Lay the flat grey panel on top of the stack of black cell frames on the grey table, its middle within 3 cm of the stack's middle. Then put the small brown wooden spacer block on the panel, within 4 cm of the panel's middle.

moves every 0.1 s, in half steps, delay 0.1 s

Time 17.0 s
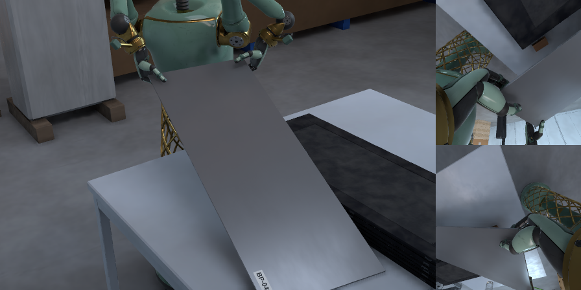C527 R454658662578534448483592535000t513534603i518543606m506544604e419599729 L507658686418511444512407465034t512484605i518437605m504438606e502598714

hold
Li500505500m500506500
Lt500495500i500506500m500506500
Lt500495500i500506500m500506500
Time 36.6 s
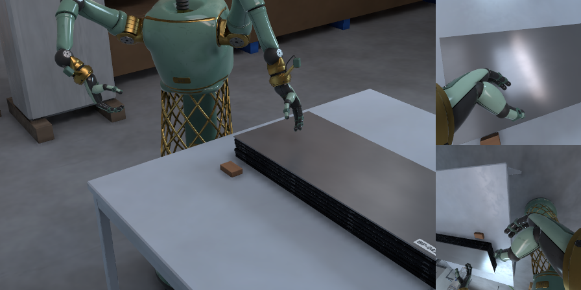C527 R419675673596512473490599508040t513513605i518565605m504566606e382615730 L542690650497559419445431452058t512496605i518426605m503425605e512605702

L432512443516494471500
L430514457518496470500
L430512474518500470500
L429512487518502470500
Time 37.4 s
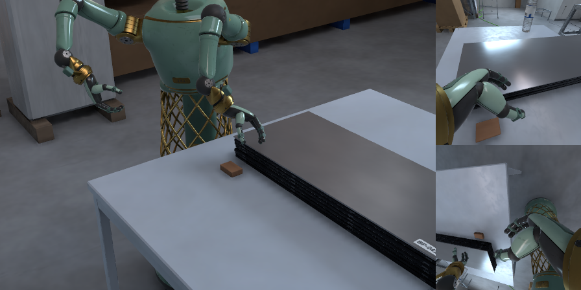C527 R419675673596512473490599508040t513513605i518565605m504566606e382615731 L514696642528572436423477440058t512496605i518426605m503425605e492621693

L439534546515510470500e465556493
L444536552515510470500e471558494
L453530548511510475500e475556493
L465526540509508481500e481552494
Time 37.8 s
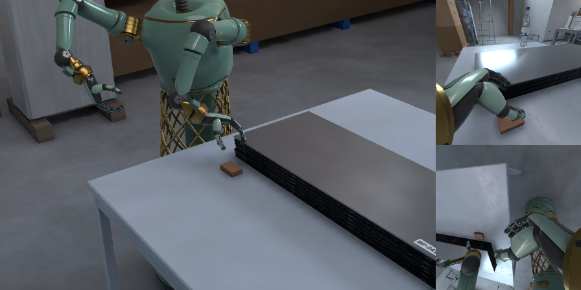C527 R419675673596512473490599508040t513513605i518565605m504566606e382615731 L500704653541570442416504446058t512496605i518426605m503425605e482634692

L475518528506504488500e486540498
L486512518504502492500e494528499
L495506511502502496500e498520497
hold
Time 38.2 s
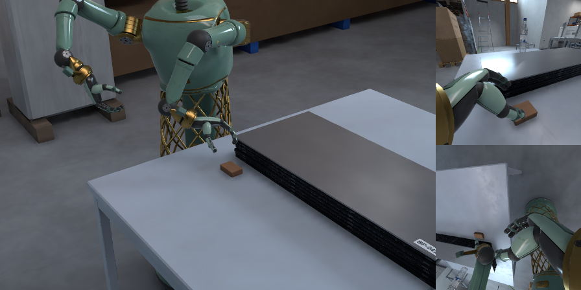C527 R419675673596512473490599508040t513513605i518565605m504566606e382615730 L495707657545569443415512448058t512496605i518426605m503425605e480639692

hold
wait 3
L506500501
L507500503
hold
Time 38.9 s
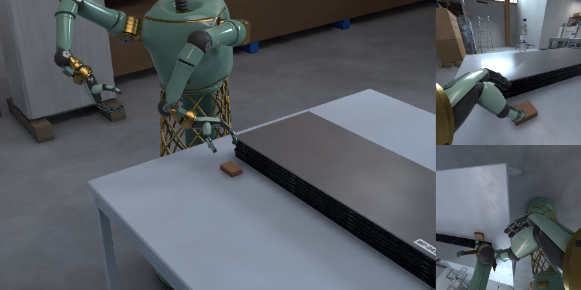C527 R419675673596512473490599508040t513513605i518565605m504566606e382615730 L496707657545569443415512448058t512496605i518426605m503425605e481639692

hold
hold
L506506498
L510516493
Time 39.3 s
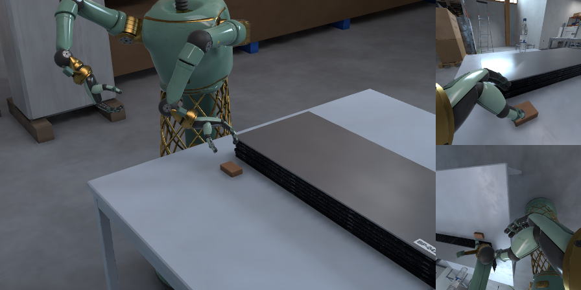C527 R419675673596512474490599508040t513513605i518565605m504566606e382615730 L496707657545569443415512448058t512496605i518426605m503425605e481639692

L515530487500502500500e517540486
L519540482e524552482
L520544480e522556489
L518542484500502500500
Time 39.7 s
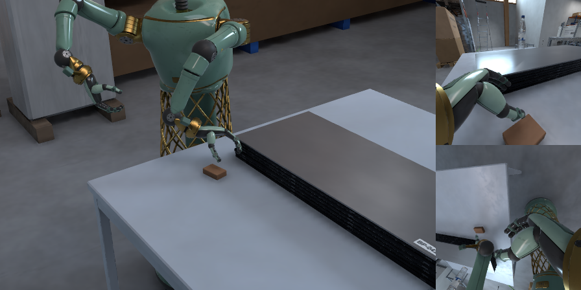C527 R419675673596512473490599508040t513513605i518565605m504566606e382615730 L499714653545569443415513449058t512496605i518426605m503425605e484646689

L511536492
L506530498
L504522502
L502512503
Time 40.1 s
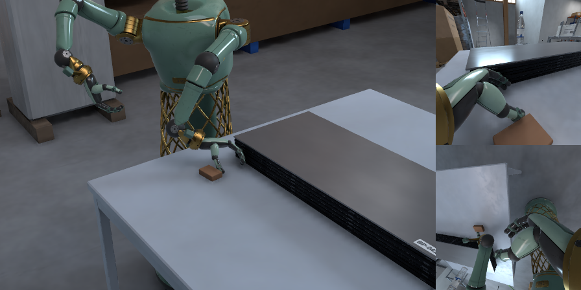C527 R419675673596512473490599508040t513513605i518565605m504566606e382615731 L501722651545569443415513449058t513496605i518426605m503426605e485655689

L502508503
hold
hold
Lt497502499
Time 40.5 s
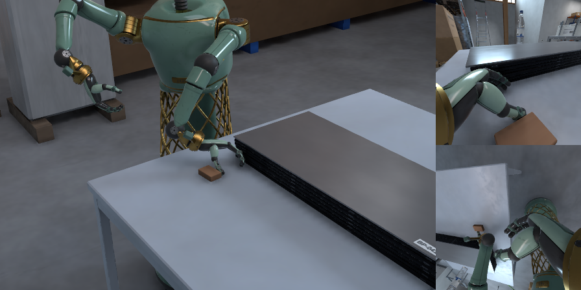C527 R419675673596512473490599508040t513513605i518565605m504566606e382615730 L500723651544569442415513450056t515495605i518426605m504426605e485657690

L507502503t496502499
L506494501t495502499
L503482500t495502500m499499501
L494466499500506500500
L482454496500512500500t501502500i500497500m500498500
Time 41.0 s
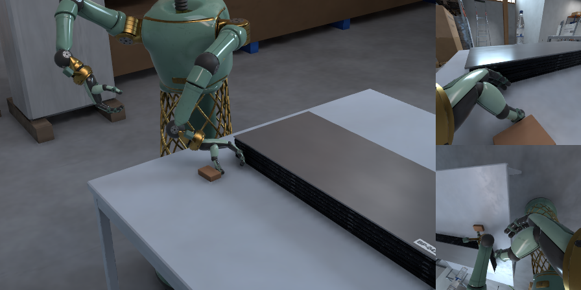C527 R419675673596512474490599508040t513513605i518565605m504566606e382615730 L501721650544569443415513450058t511496604i518426605m503425605e485655689

L475456493500520500500t502501500
L473466490500528500500t502503500i500496500m501496499
L480480492503532500500
L488492497503536500500t501503500i500497500m500497500e503476500
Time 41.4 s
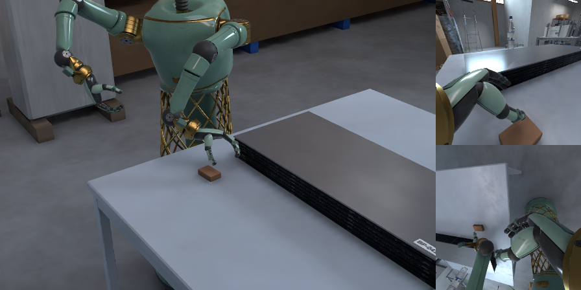C527 R419675673596512473490599508040t513513605i518565605m504566606e382615731 L495712648535569437408513463062t512498604i518423605m503423605e484645690

L494498499501538502500t500503500m500498500e510478497
L496498501501538502500t500503500i500497500m500497500e517486493
L493498500501538502500t500503500i500497500m500497500
L492498499501538502500t500503500i500497500m500497500
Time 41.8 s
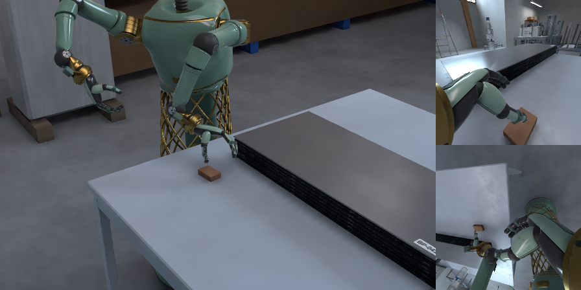C527 R419675673596512474490599508040t513513605i518565605m504566606e382615730 L492711647516570431401513490069t513502604i518420605m503420605e486640689

L494500499503538500500t500503500i500497500m500497500
L494498499503538500500t500503500i500497500m500497500
L494498499503536500500t500503500i500497500m500496500
L494500499501536502500t500503500i500498500
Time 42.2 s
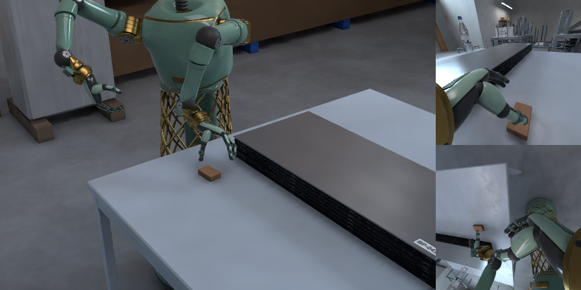C527 R419675673596512474490599508040t513513605i518565605m504566606e382615730 L489711646492572431403512523078t512506604i518415605m503416605e488634689

L493500497501538502500t500503499i500498499m500496500
L493500497503538500500
L496502498503538500500
L496504498501538502500
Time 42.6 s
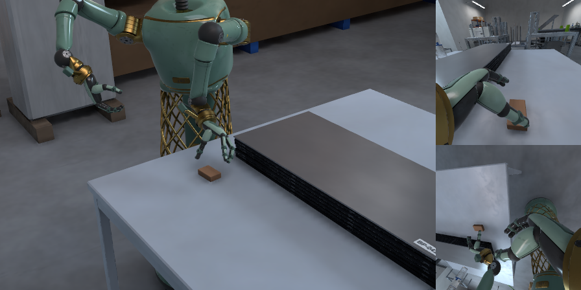C527 R419675673596512474490599508040t513513605i518565605m504566606e382615730 L486711646475573436412511547081t512509604i518415605m503412605e490632689

L499510498501538502500
L503516498501538502500i500496499
L504522499501534502500
L503526500501526502500
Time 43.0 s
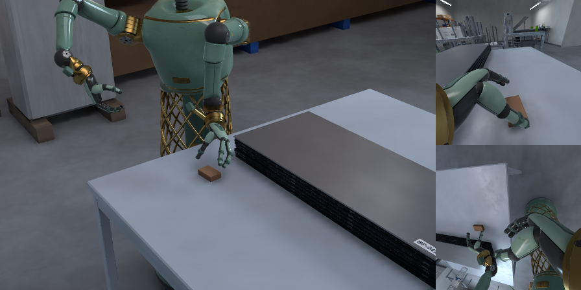C527 R419675673596512473490599508040t513513605i518565605m504566606e382615730 L485714645456573448432510572081t512510603i518414605m503411605e496634687

L503528500501516502500
L504528502500508500500
L502524503500504500500
L501514502
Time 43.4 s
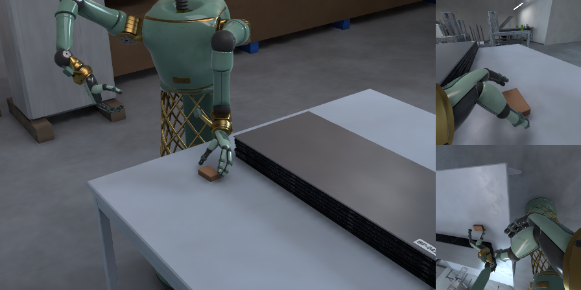C527 R419675673596512473490599508040t513513605i518565605m504566606e382615730 L485720645450573454440509579081t512510603i518412605m503411605e498638685

L501506502
hold
hold
hold
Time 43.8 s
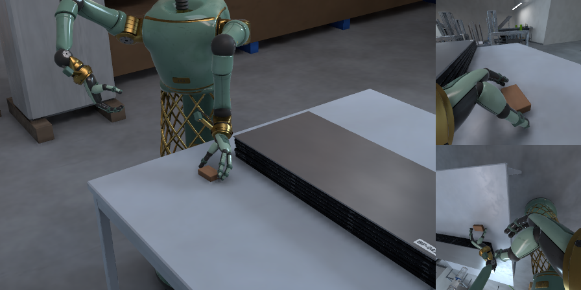C527 R419675673596512473490599508040t513513605i518565605m504566606e382615730 L485722645450573454440509580081t512510603i518412605m503411605e498641685

Lt500487501i500508501m500509500
Lt500483501i500512501m500512500
Li500512500m500512500
Lt500494500i500510499m500511500
Lt500498500i500498500m500505500
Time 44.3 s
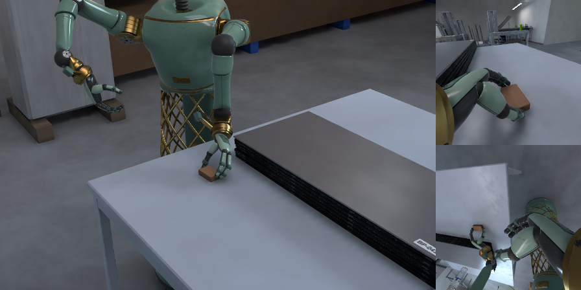C527 R419675673596512473490599508040t513513605i518565605m504566606e382615730 L485722645450573454440509580059t512496604i518424605m503424605e498640685

Lt501490500i500504500m500501500
Lt502472496i500513500m500505499
Lt503459490i499525497m500511498
Lt503456486i499528496m500516497
